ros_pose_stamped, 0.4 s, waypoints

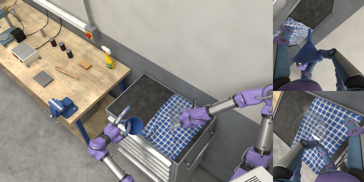R 511 -399 157, 43 -23 -88, -83 29 -48, 0, tips 0 -10 178, 116 0 177, 0 8 176, -116 0 177. L 767 -138 243, -2 -95 -32, 100 -1 -6, 0, tips 0 8 178, 115 0 177, 0 -8 178, -116 0 176. Camera 166 390 1640, 40 -43 -81, -80 -60 -7
right_pose: {position: {x: 0.5114, y: -0.3987, z: 0.1574}, orientation: {x: -0.555, y: 0.794, z: -0.223, w: 0.112}}
right_gripper: {position: 0.0000}
right_thumb: {thumb_x: 0.0000, thumb_y: -0.0101, thumb_z: 0.1780}
right_index: {index_x: 0.1158, index_y: 0.0002, index_z: 0.1767}
right_middle: {middle_x: -0.0001, middle_y: 0.0079, middle_z: 0.1763}
right_ring: {ring_x: -0.1156, ring_y: -0.0004, ring_z: 0.1767}
left_pose: {position: {x: 0.7670, y: -0.1380, z: 0.2426}, orientation: {x: 0.564, y: 0.584, z: -0.430, w: 0.395}}
left_gripper: {position: 0.0000}
left_thumb: {thumb_x: 0.0000, thumb_y: 0.0085, thumb_z: 0.1776}
left_index: {index_x: 0.1154, index_y: 0.0001, index_z: 0.1770}
left_middle: {middle_x: 0.0004, middle_y: -0.0080, middle_z: 0.1778}
left_ring: {ring_x: -0.1161, ring_y: 0.0000, ring_z: 0.1765}

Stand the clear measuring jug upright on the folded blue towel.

right_pose: {position: {x: 0.5117, y: -0.3985, z: 0.1458}, orientation: {x: -0.551, y: 0.795, z: -0.229, w: 0.110}}
right_thumb: {thumb_x: 0.0000, thumb_y: 0.0119, thumb_z: 0.1630}
right_index: {index_x: 0.1167, index_y: 0.0002, index_z: 0.1766}
right_middle: {middle_x: 0.0019, middle_y: -0.0041, middle_z: 0.1700}
right_ring: {ring_x: -0.1165, ring_y: -0.0003, ring_z: 0.1767}
left_pose: {position: {x: 0.7669, y: -0.1379, z: 0.2427}, orientation: {x: 0.564, y: 0.584, z: -0.430, w: 0.395}}
left_gripper: {position: 0.0002}
left_thumb: {thumb_x: 0.0000, thumb_y: -0.0032, thumb_z: 0.1703}
left_index: {index_x: 0.1152, index_y: 0.0001, index_z: 0.1771}
left_middle: {middle_x: 0.0001, middle_y: 0.0128, middle_z: 0.1630}
left_ring: {ring_x: -0.1157, ring_y: 0.0000, ring_z: 0.1766}
